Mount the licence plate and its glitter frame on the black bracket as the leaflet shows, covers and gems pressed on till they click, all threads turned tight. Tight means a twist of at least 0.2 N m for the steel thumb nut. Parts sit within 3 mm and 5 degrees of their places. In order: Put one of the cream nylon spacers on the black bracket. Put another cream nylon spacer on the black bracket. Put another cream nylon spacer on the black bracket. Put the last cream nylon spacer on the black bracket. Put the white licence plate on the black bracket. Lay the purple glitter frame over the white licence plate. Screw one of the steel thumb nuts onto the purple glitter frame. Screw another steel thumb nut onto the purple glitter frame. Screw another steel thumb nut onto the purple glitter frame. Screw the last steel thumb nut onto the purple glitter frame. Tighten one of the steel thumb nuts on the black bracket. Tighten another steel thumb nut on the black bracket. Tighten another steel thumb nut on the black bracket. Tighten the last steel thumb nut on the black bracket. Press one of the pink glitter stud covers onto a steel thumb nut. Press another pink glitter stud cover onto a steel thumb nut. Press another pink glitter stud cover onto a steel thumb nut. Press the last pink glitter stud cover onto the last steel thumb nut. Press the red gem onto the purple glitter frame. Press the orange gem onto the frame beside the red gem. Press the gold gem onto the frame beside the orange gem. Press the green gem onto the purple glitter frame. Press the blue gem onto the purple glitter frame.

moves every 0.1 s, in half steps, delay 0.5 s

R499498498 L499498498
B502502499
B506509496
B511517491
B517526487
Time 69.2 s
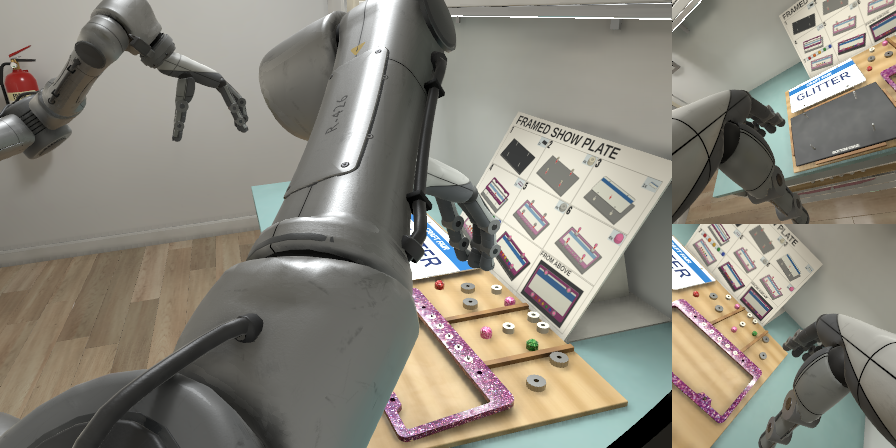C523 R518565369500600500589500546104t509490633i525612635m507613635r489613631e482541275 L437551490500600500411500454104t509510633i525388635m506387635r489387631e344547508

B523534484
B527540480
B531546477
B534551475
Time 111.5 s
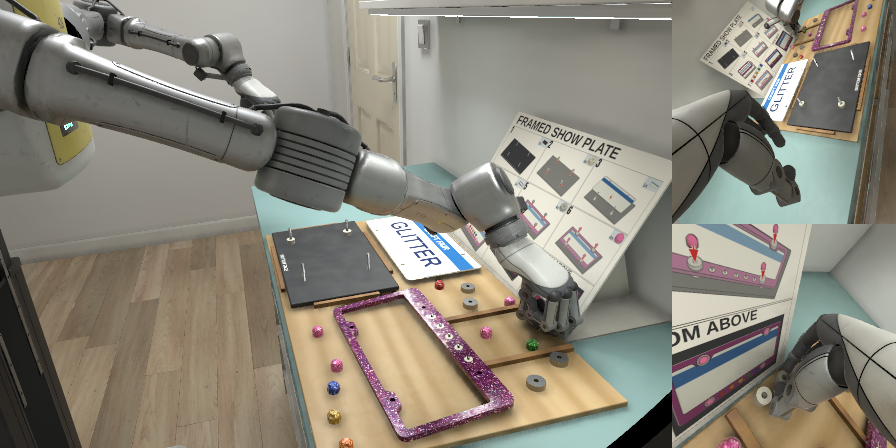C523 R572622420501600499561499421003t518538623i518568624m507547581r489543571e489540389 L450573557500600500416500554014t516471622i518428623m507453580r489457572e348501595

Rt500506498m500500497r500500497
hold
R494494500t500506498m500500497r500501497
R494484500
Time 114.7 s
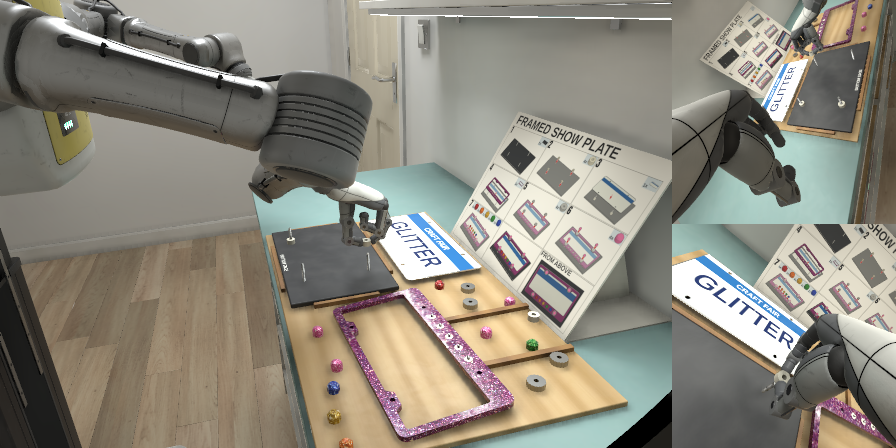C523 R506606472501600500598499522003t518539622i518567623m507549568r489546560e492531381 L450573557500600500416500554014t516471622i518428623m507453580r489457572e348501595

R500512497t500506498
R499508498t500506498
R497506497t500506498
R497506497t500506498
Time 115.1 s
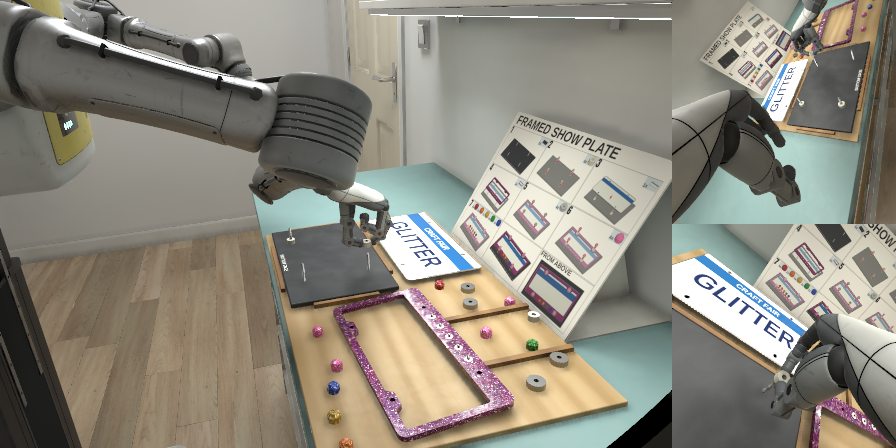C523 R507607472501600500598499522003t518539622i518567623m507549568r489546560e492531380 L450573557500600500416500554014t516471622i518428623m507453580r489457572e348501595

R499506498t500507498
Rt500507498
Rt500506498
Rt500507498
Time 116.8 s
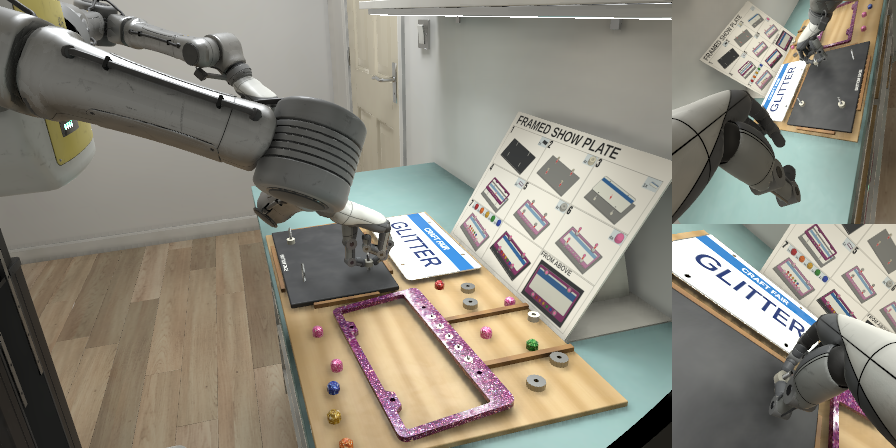C523 R507617472500600500598500522003t518539622i518567624m507549568r489546560e490537382 L450573557500600500416500554014t516471622i518428623m507453580r489457572e348501595

Rt500499500i500501500
Rt500499500i500501500
Rt500497500i500503500
Rt499492500i499507500m500499503r500499503
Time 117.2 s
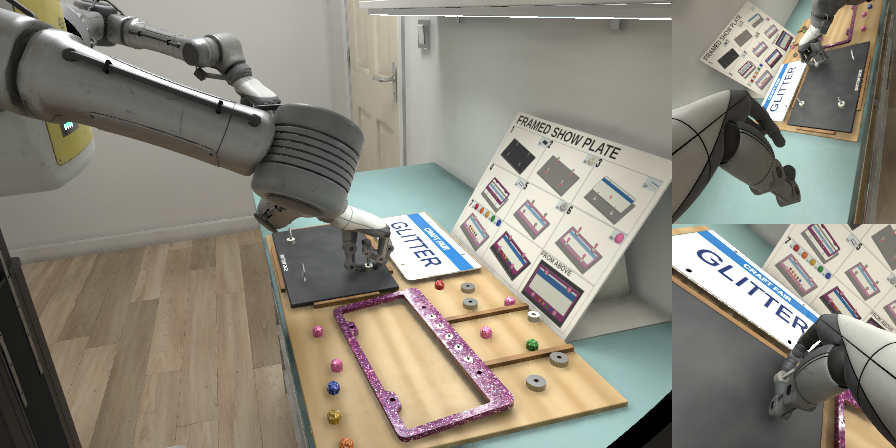C523 R507619472500600500598499522003t518539622i518567624m507549568r489546560e489539382 L450573557500600500416500554014t516471622i518428623m507453580r489457572e348501595

Rt499493500i499507500m500499506r500499506
Ri499506500m500500506r500499506
Rm500500507r500499506
Rm500499506r500499505
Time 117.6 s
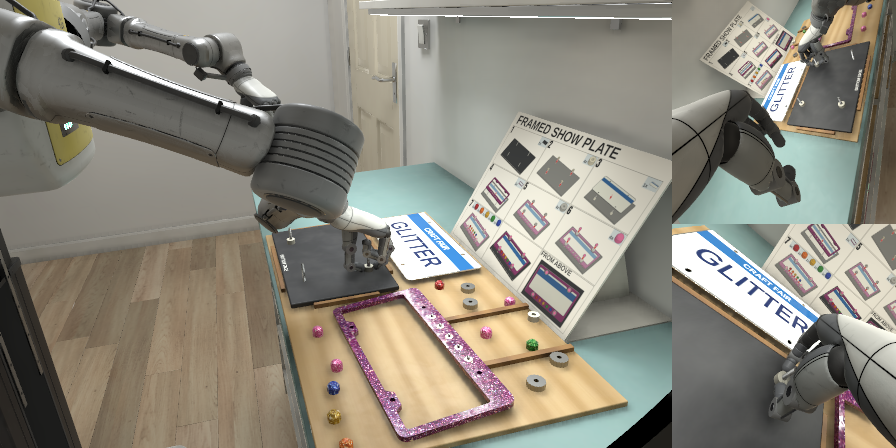C523 R507619472501600500598499522006t517537622i518568624m507549568r489546560e489539382 L450573557500600500416500554014t516471622i518428623m507453580r489457572e348501595

R499496498r500499504
Ri500499500
R499490498i500497500m500500501
R499466496500506500500i500496500
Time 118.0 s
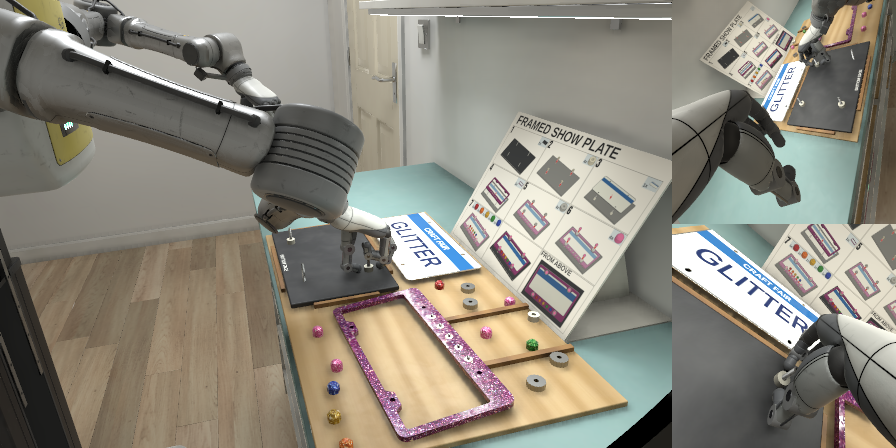C523 R507619472501600500598499522016t516530622i517575624m507548573r489545565e489539382 L450573557500600500416500554014t516471622i518428623m507453580r489457572e348501595

R505442493500516500500e511470504
R524436482500526500500i500498500e511466501
R542446469500532500500e509472495
R558468457500536500500e505482490
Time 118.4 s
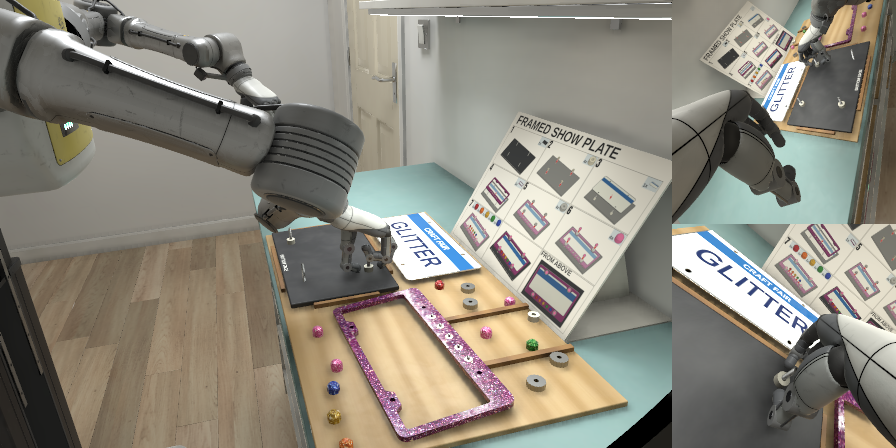C523 R507619472501600500598499522017t516529622i517577624m507547579r489544571e489539382 L450573557500600500416500554014t516471622i518428623m507453580r489457572e348501595

R566488450499538498500
R569500448499538498500
R569504448500536500500
R568504451500536500500e500500500
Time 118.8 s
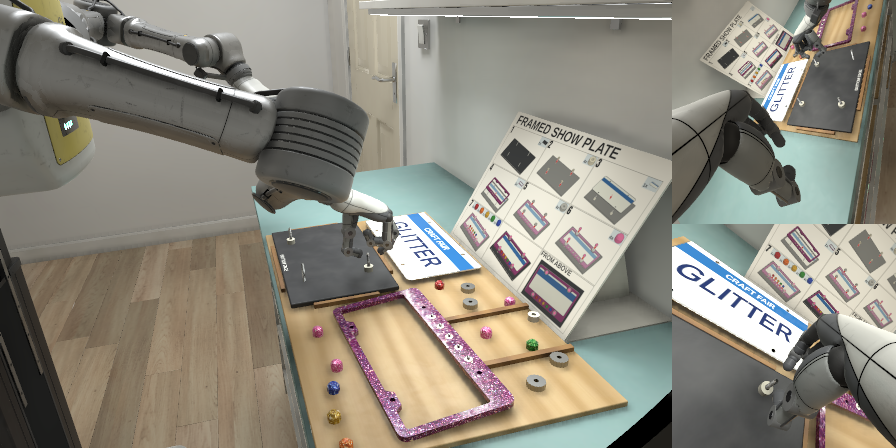C523 R509609470501600501599499511015t516529622i517573624m507547580r489544571e491534381 L450573557500600500416500554014t516471622i518428623m507453580r489457572e348501595

R567506449499536498500e501500507
R567506449499536498500e501504510
R567506449499538498500e499506511
R569506448499538498500e500506518
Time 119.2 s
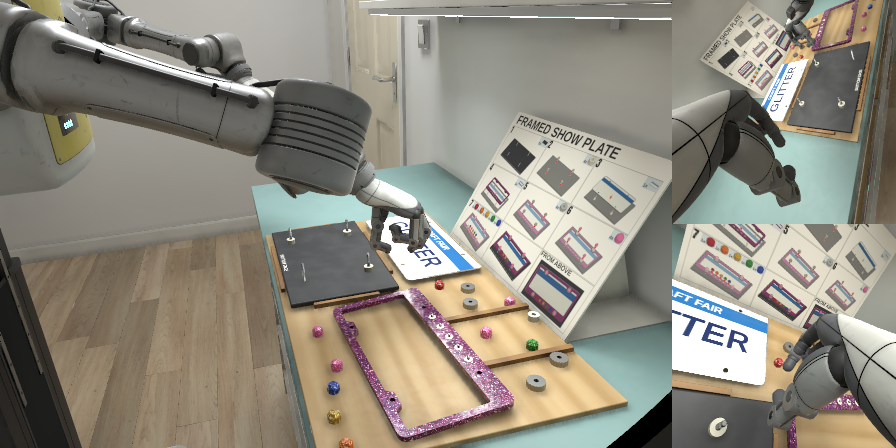C523 R523606460501600500599499483015t516529622i518572624m507547580r489544571e491532378 L450573557500600500416500554014t516471622i518428623m507453580r489457572e348501595

R569506448500536497500e500506521
R568506451500536497500e500504527
R567504452499536498500
R568504451499536498500
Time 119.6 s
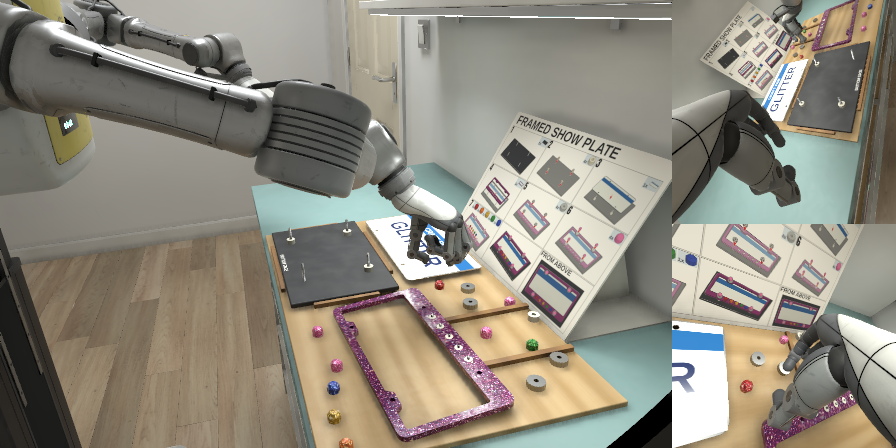C523 R539608450500600500590500457015t516529622i518572624m507547580r489544571e491532378 L450573557500600500416500554014t516471622i518428623m507453580r489457572e348501595

R567508452499534498500
R554518461500526497500
R537526470500516497500
R518518481
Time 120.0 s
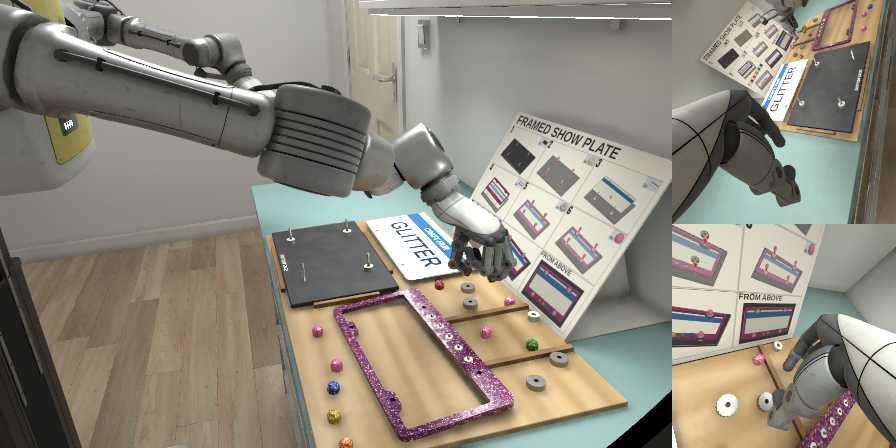C523 R554609439500600500575500434015t516529622i518572624m507547580r489544571e491533381 L450573557500600500416500554014t516471622i518428623m507453580r489457572e348501595

hold
hold
hold
R498510501
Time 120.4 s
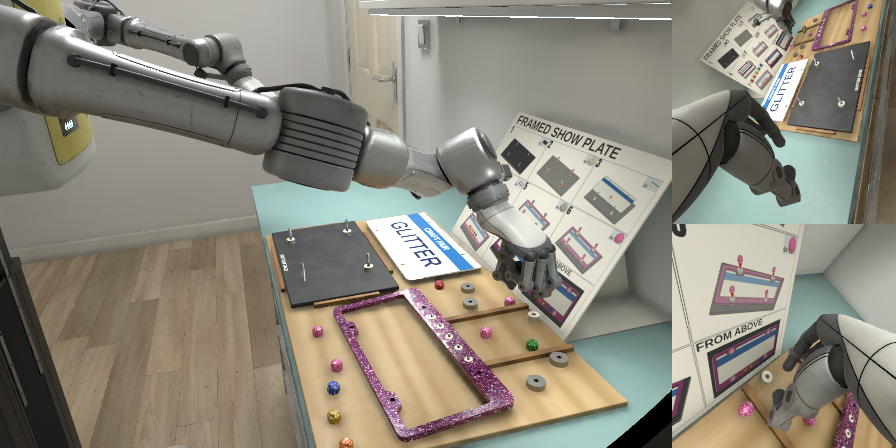C523 R568612429499600500556500417015t516529622i518572624m507547580r489544571e491535391 L450573557500600500416500554014t516471622i518428623m507453580r489457572e348501595

R500522503
R498526501
R497522500
R497514497
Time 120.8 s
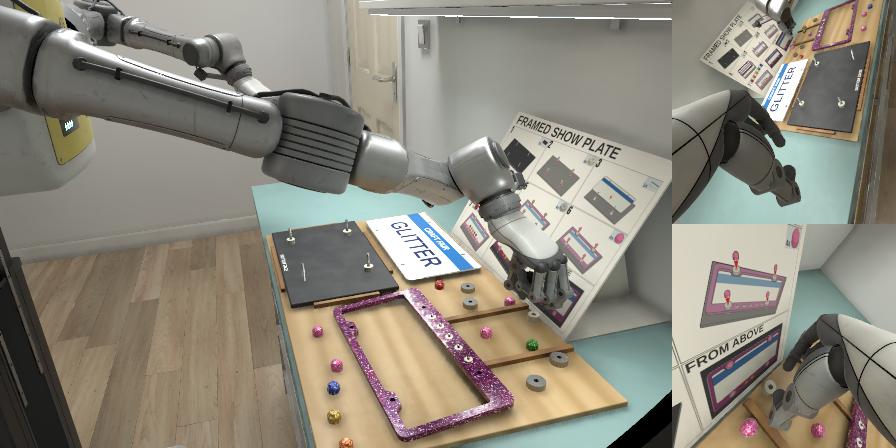C523 R571615427500600499554499416015t516529622i518572624m507547580r489544571e490537394 L450573557500600500416500554014t516471622i518428623m507453580r489457572e348501595

R497508497
hold
hold
Rt500502500i500498500
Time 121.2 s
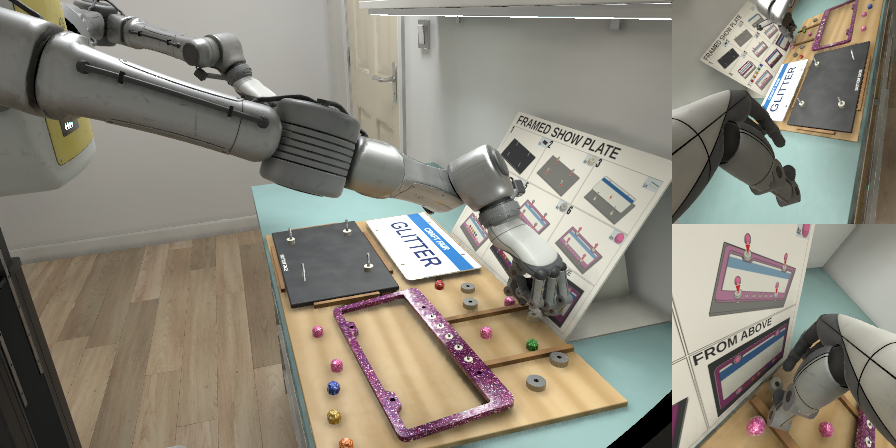C523 R571619428500600499554499416015t516529622i518572624m507547580r489544571e488539398 L450573557500600500416500554014t516471622i518428623m507453580r489457572e348501595

Rt501505500i501495500
hold
Rt501505500i501495500
R496498498t501505500i500495500
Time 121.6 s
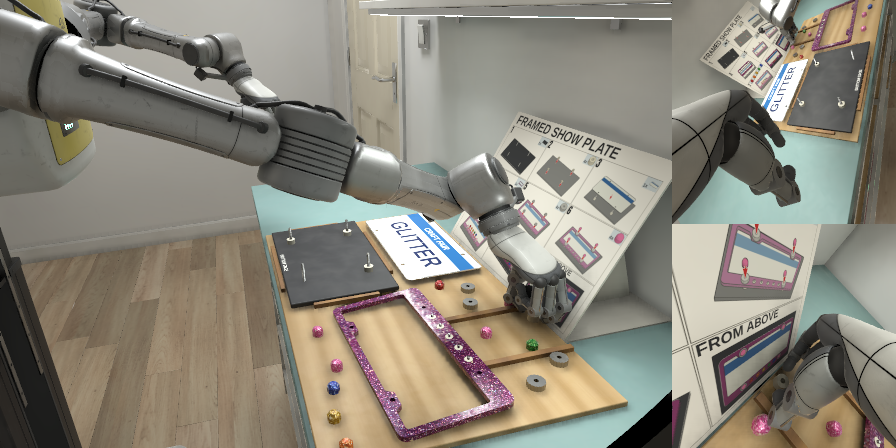C523 R571621428500600499554499416015t516529622i518572624m507547580r489544571e488541400 L450573557500600500416500554014t516471622i518428623m507453580r489457572e348501595

Rt501505500i500495500
Rt501505500i501495500
R497498497t500502499i500497498
Rt500504498i501495497m500500498r500500498
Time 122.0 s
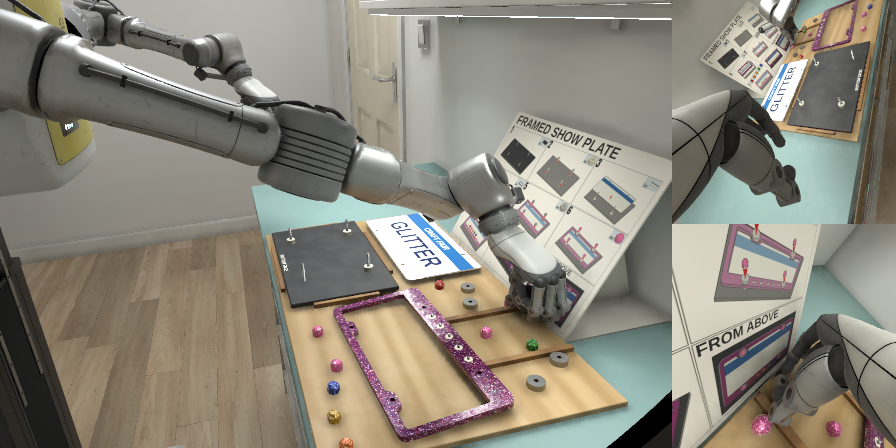C523 R571621428500600499554499416008t517533622i518568624m507547580r489544571e488541400 L450573557500600500416500554014t516471622i518428623m507453580r489457572e348501595

Rt500504498m500500496r500500497
Rt501506498i501495498r500500497
Rt500506499m500500497r500500497
Rt500505499m500500497r500500497
Rm500500497
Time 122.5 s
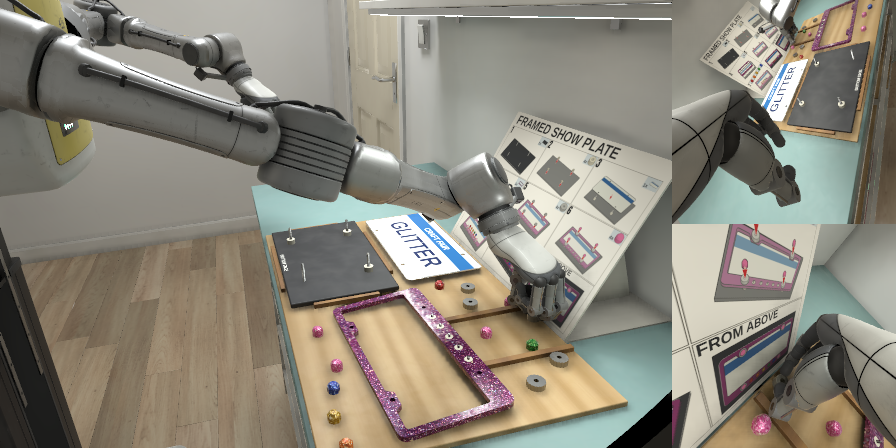C523 R571621428501600499554499416003t517537622i519564624m507547580r489544571e488541400 L450573557500600500416500554014t516471622i518428623m507453580r489457572e348501595

Rt500505498r500501498
R496500495
R495498486
R495496473
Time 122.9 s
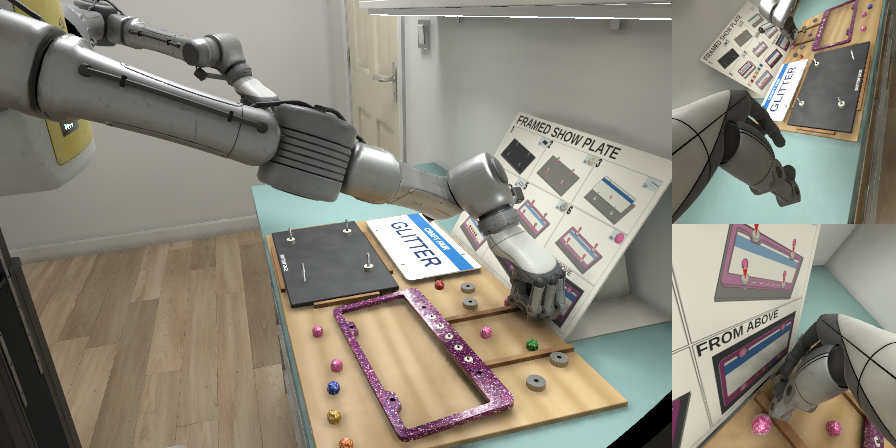C523 R571621428501600499554499416002t517537622i519564623m507547575r489544567e488541400 L450573557500600500416500554014t516471622i518428623m507453580r489457572e348501595

R495496467
R495500470t500504499i500496499m500500499
R495500483t500501500i500499500
Rt500499500i500501500m500500501
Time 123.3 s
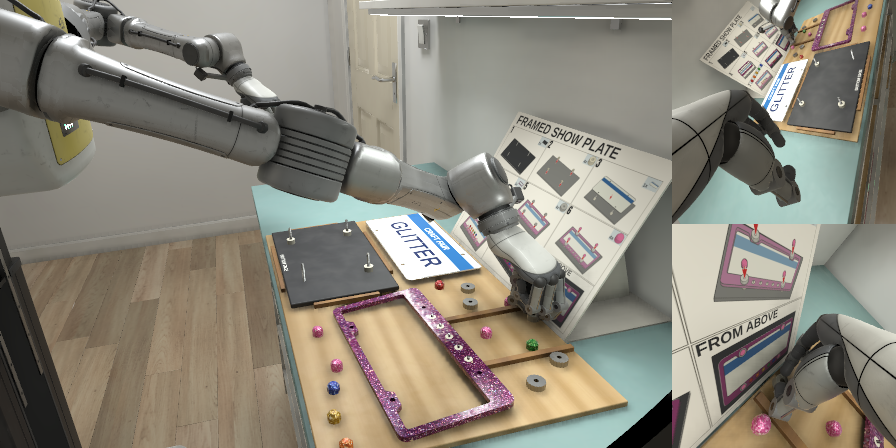C523 R571621428501600499554499416002t517537622i519564623m507547573r489545564e488541399 L450573557500600500416500554014t516471622i518428623m507453580r489457572e348501595

R496500498m500500501
Rt500499500i500502500
Rt500498500i500502500
Rt499496500i499504500
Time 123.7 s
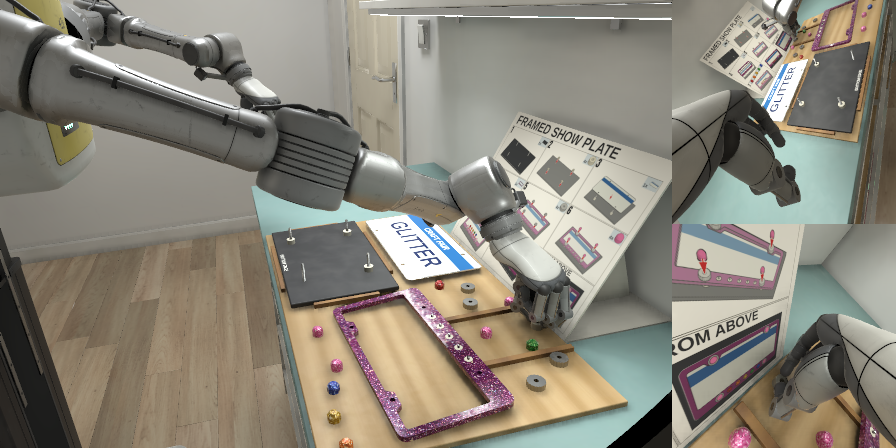C523 R571621422501600499554499416002t517537622i519564623m507547572r489545564e488541392 L450573557500600500416500554014t516471622i518428623m507453580r489457572e348501595

Rt499493500i499507500m500500502r500499502
Rm500500504r500499504
Rm500500505r500499505
Rm500500504r500500504
Rm500500503r500500503
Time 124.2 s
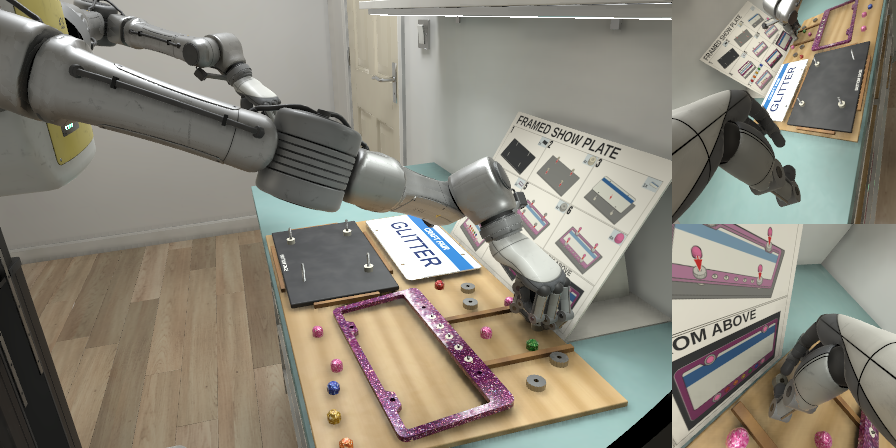C523 R570621422501600499554499416004t517536622i519566623m507547573r489545564e488541391 L450573557500600500416500554014t516471622i518428623m507453580r489457572e348501595

hold
hold
R497488497e504490505
R497478497e507484499
